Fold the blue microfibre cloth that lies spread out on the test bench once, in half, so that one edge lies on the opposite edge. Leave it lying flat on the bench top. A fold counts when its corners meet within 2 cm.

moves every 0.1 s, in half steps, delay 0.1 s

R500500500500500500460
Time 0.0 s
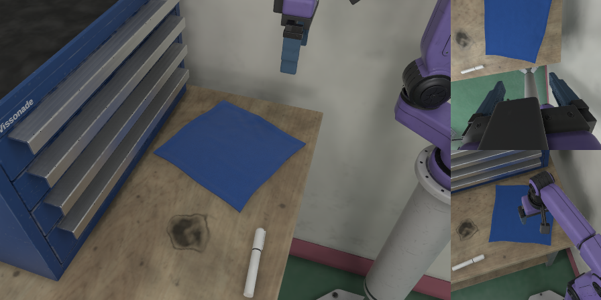C545 R528600413500600500532500595094e595537407

R492510490500502500460
R480526475500504500460
R471540460500506500500
R463552450500508500460
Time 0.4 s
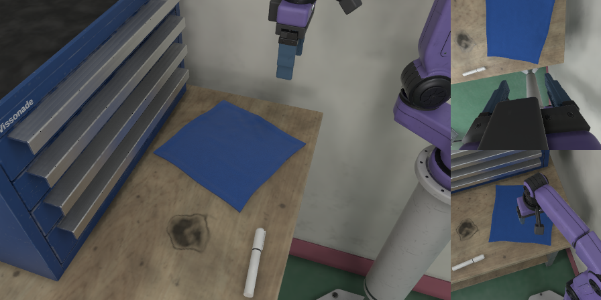C545 R524606408500600500535500594054e590537406

R457562444500510500471
R455568440500512500500
R453570439499512502500
R454572442499512502500
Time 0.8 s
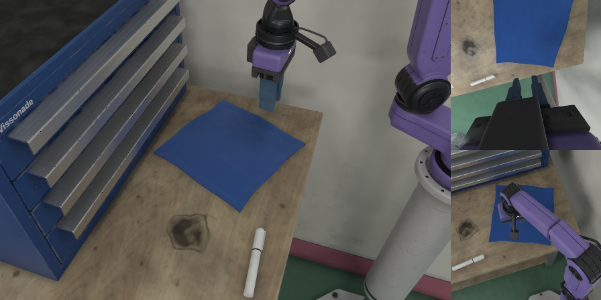C545 R514621395500600500543500590025e576538402

R454574442499514502500
R456578443499516502500
R460580448500516500500
R464584453500518500500
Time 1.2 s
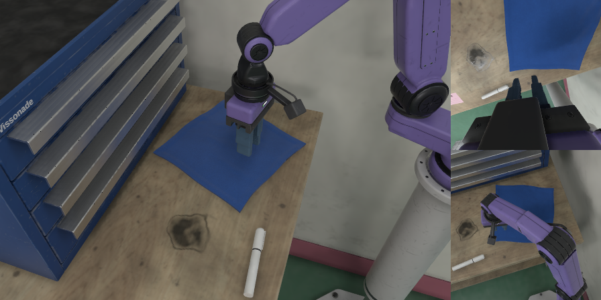C545 R504638383501600500553499585025e558543394

R468582461499518502500
R476576471499518502500
R484564480499516502500
R492550490
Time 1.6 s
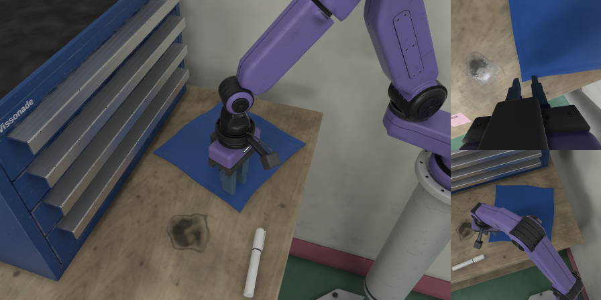C545 R499655376500600500564500577025e544550388

R498532496500502500500
hold
hold
hold
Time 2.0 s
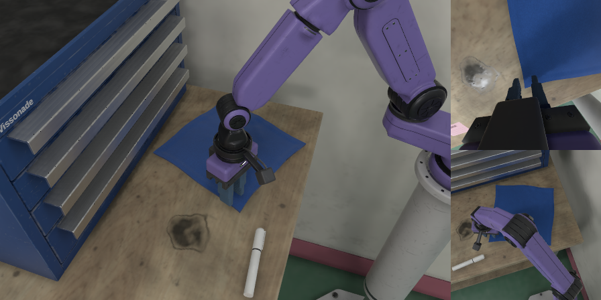C545 R499659375500600500565500576025e542552387

R500500500
R500504500
R498508499
R498510499
R499510497
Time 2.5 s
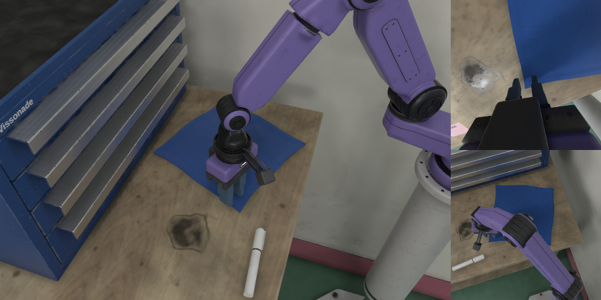C545 R498660375500600500565500576025e541553386

R501510498
R500512500
R498512499
R498510499
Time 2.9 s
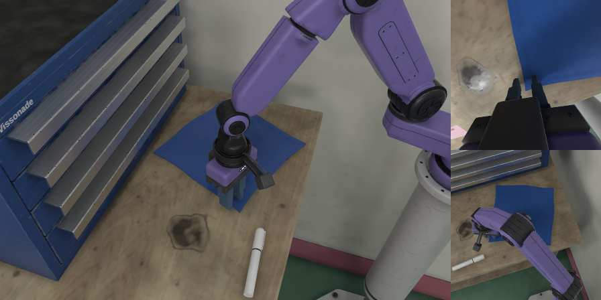C545 R498663375500600500565500576025e539554386

R500510500
R500512500
R500512500
R500500500
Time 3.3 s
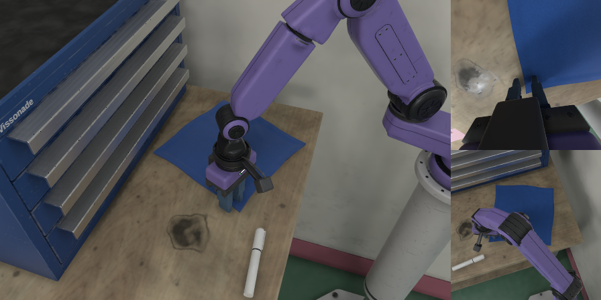C545 R498665375500600500565500576025e538555386

hold
hold
hold
hold
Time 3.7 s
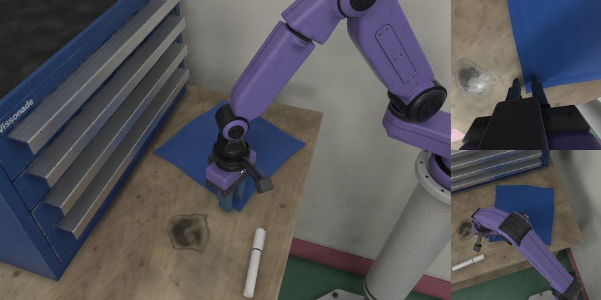C545 R498664375500600500565500576025e539555386

hold
R502502501500500500493
R503502502
R506502506
R508502510
R506500509499500502493
R506502506
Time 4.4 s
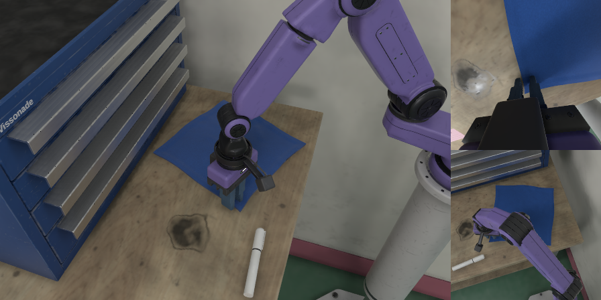C545 R499664376500600500565500576011e539554387

R505502503500500500496
R503502502
R502504501500500500497
hold
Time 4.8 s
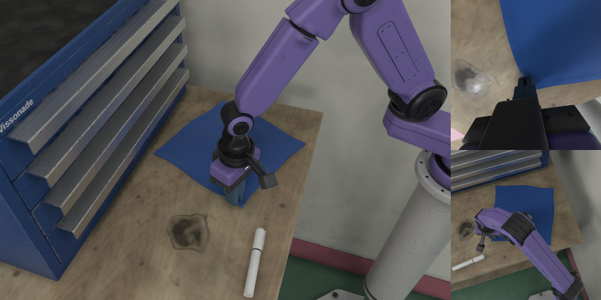C545 R500664377500600500565500576003e540554387

R500502500
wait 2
R502484501500500500504
R506464506499500502500
R512448515496500502500
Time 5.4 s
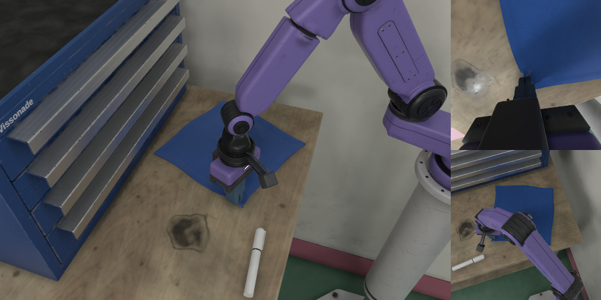C545 R500662377499600500565501576003e543551388

R522440526496500502500
R534440540495500504500
R543444551494500506500
R551456561492500505500
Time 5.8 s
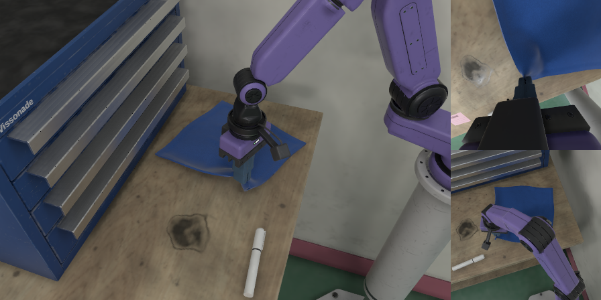C545 R506649384496600496565506576003e558543396

R556470564492500505500
R557484567494498506500
R559494568494498506500
R559508568492500505500
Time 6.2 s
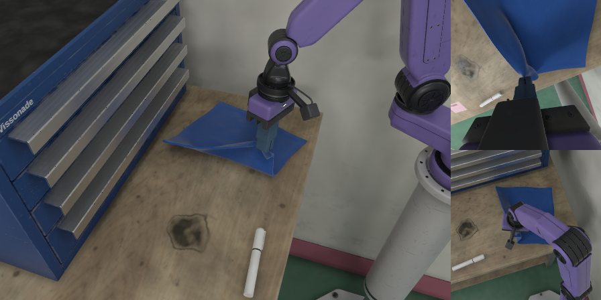C545 R519643399492599490563513576003e574539406

R557522567492500505500
R555536563494500506500
R549548557494500506500
R537554543495498504500
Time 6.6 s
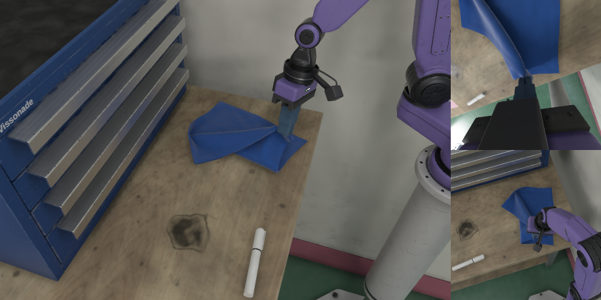C545 R531649413487598484563520575003e578540414

R525556528497498505500
R514548516
R506534509499500502500
R501518503
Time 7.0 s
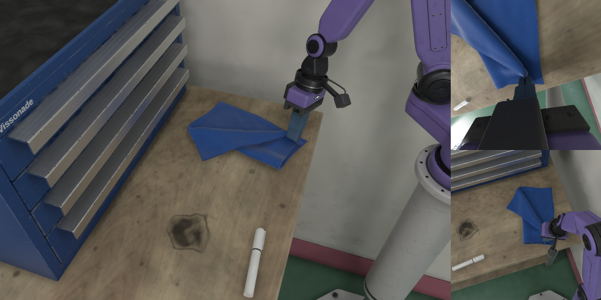C545 R536660419485597482562524575003e572544421

hold
hold
hold
R501500498500500500522
hold
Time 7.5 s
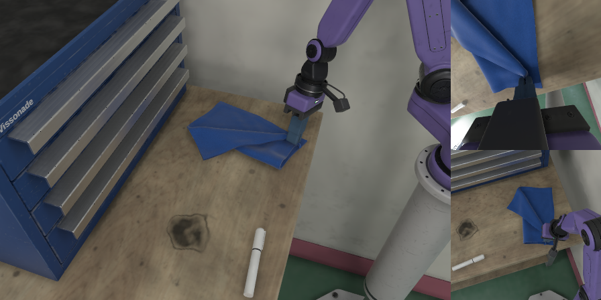C545 R536662419484597482562524575003e571545421

R500500500
hold
hold
hold
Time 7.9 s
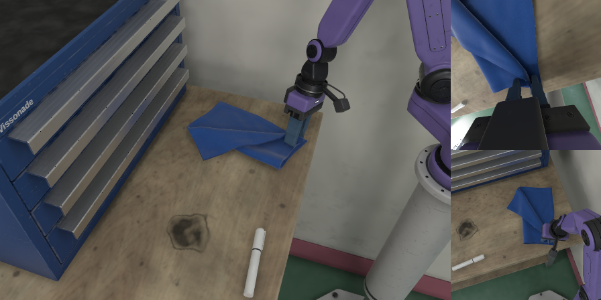C545 R536662419484597482562524575025e571545421

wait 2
R500498500
R499490502
R501484503500498500500
R497478505500490500500
R492474505503484499500
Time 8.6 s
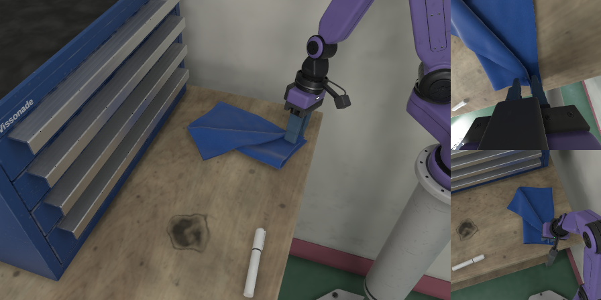C545 R536658420485597481559524577025e574543420

R482472503506476499500
R471470498508468498500
R461472494508468498500
R452476493507468500500
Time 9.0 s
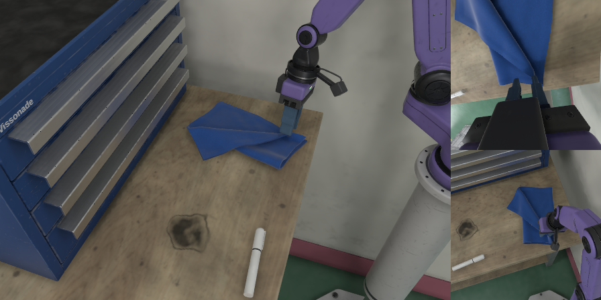C545 R530652419490598484542519589025e574542417

R444480491507466500500
R440484486508466498500
R437490484508466498500
R433494483507468500500
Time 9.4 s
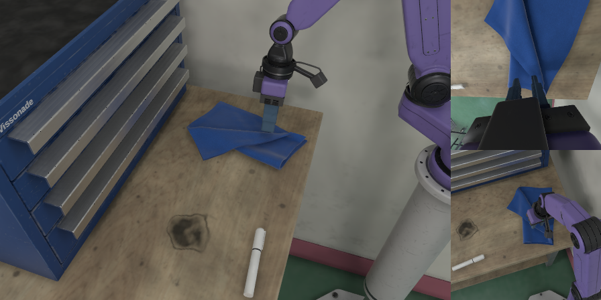C545 R517648417495599488517513598025e566544414

R433498483507468500500
R434502484507466500500
R437508484507466500500
R441512484507468500500
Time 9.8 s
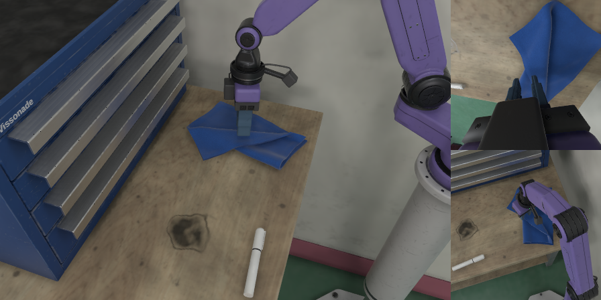C545 R502649413498600492491507599025e554548411

R448516486507468500500
R454520487507468500500
R465524492507470500500
R475524494507474500500
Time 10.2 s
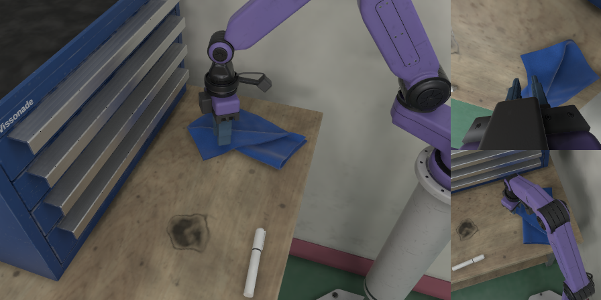C545 R492653410500600498467502594025e544554408

R485524498504484500500
R492524497502490501500
R496514500
hold
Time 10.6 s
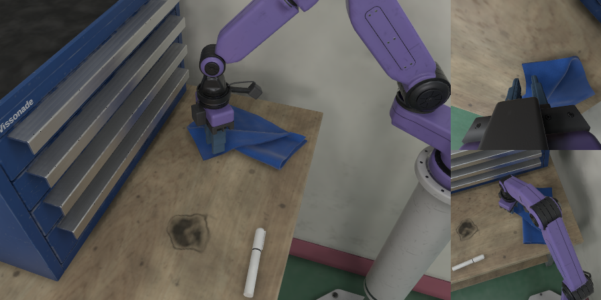C545 R489658410500600500459500591025e540557407

R500500500
Re505504503
hold
hold
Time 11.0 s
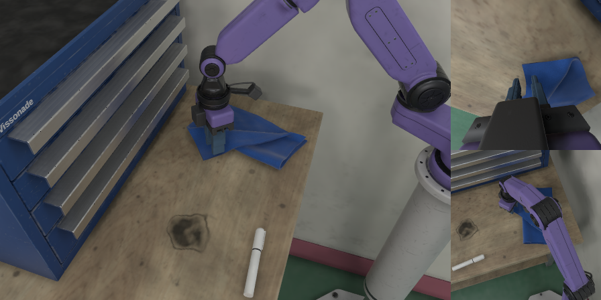C545 R489658410500600500459500591025e541557408

R498520499
R496538500500498500500
R497534501
R499520502
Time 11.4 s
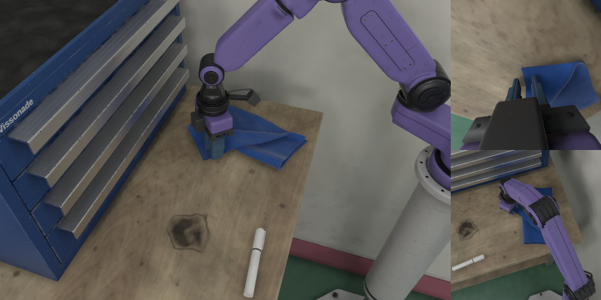C545 R489663410500600500458500591025e538560408

R500510500
hold
hold
R499502502500500500493
R497502505
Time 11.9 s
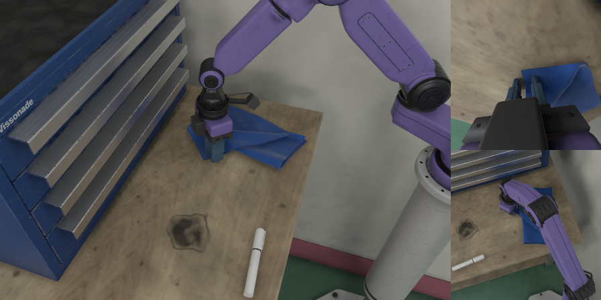C545 R489664410500600500458500591025e537561408

R496502510
R495502511
R496502510500500500493
R498504506
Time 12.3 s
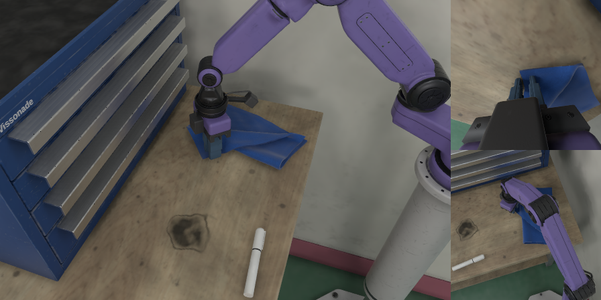C545 R488664412500600500458500591011e537561409

R501504503500500500496
hold
R502504501501500498497
hold
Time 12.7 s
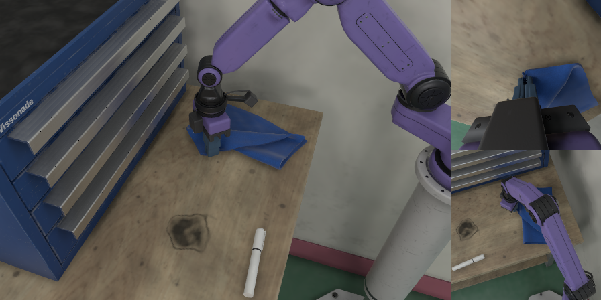C545 R487664412500600500458500591003e537561409

hold
R502484504497508501500
R504464509496514500500
R505454522493522500504
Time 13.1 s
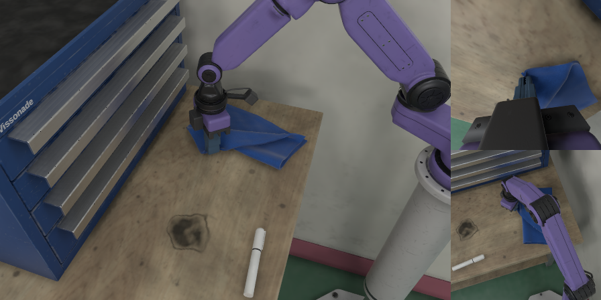C545 R488661413500600499463501593003e539559410

R508450531493528500500
R511454543493532500500
R512462552493536500500
R511472557490538501500
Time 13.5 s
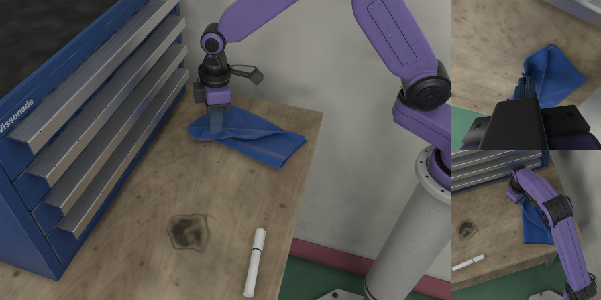C545 R490651422498600493486506599003e545555415

R513480558490536501500
R515488559490536501500
R513496561493536500500
R513506561493536500500
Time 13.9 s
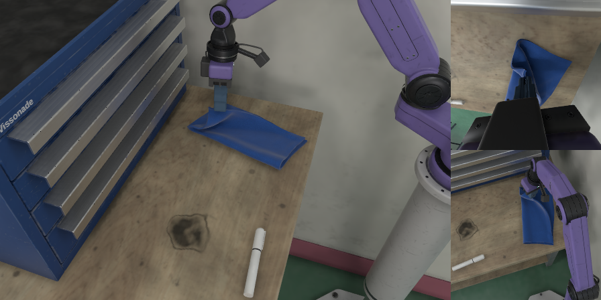C545 R493648435495599487515514598003e549555424

R515514559492536502500
R514524556492538502500
R512532552490536501500
R511538543493532500500
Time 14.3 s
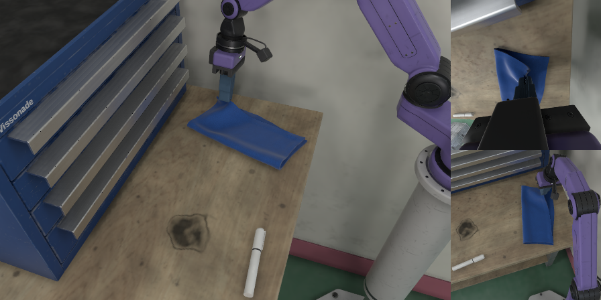C545 R496653448490598482541521589003e550558432

R508542531494528501500
R504540519494522501500
R501532510497514501500
R501518503500506500500
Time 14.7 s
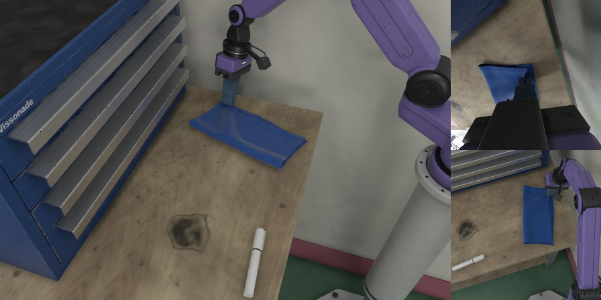C545 R497661453486597480555524580002e549562437

hold
hold
hold
R500500500500500500523
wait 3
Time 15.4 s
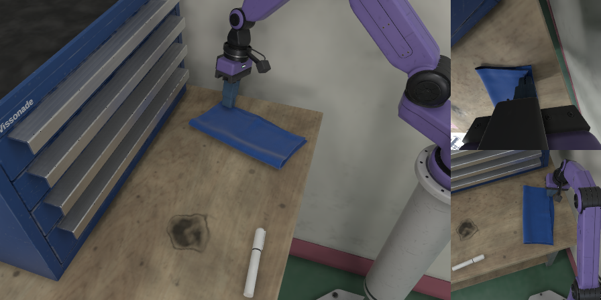C545 R497662453486597481556524580014e549562437

hold
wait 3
R500496500
R502488504
R508472505502500497500
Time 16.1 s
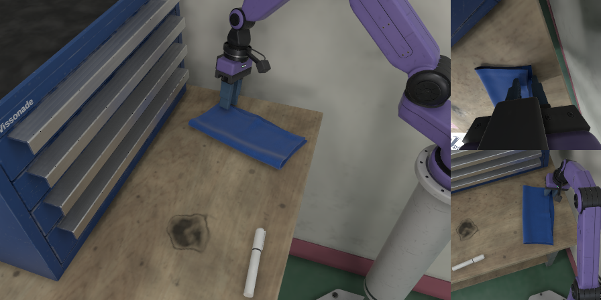C545 R497661453486597481556524580025e549562437

R518452505507502493500
R529434495513502491500
R541422481515500491500
R548420466515500488500
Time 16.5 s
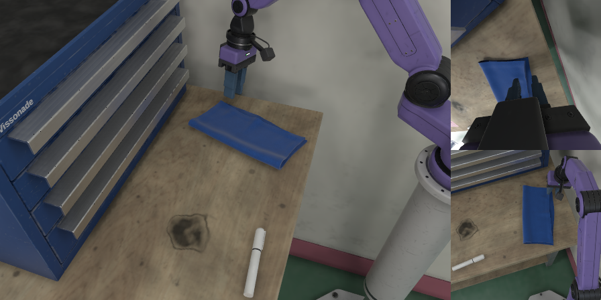C545 R502649453491599487557516580025e557552430

R551424454514500490500
R549434449511500490500
R545446448510500492500e557468456
R538458455507500493500
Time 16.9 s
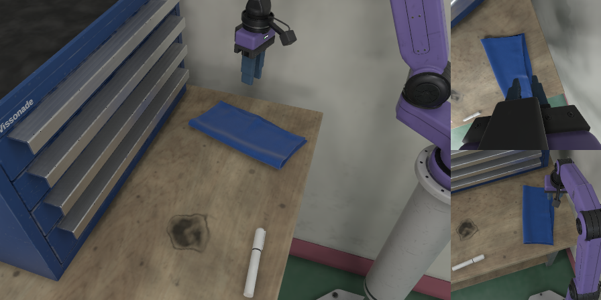C545 R513633443497600498558503581025e570542419

R530468464
R518480476
R508492488
hold
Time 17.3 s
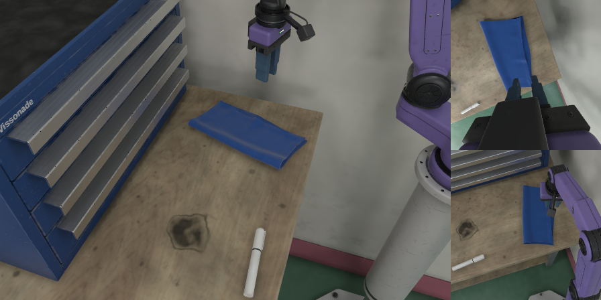C545 R519627436500600500558500581025e576540415

R498500499500500500500
hold
hold
hold
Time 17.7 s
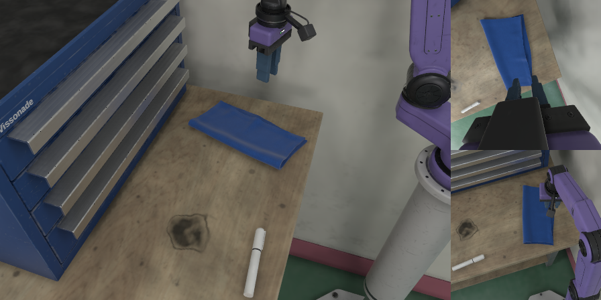C545 R519627436500600500558500581025e575540415

hold
hold
hold
hold
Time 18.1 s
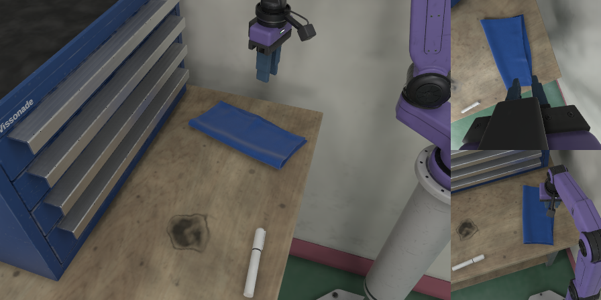C545 R519627436500600500558500581025e575540415

done
